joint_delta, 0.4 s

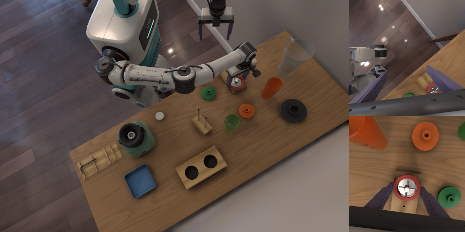R joints 94 1 -110 52 -74 77 97, 567 -18 41, 0 1 -100, -75 -66 0, 83. L joints 99 37 -86 109 -80 97 -6, 410 131 170, 0 0 -100, 98 19 0, 122. Torso joints 284. Base. Camera 497 -573 1067, -18 27 -95, 96 26 -11

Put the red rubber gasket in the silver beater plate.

R488497496495495490499495 L500500500500500500500500 B500500500
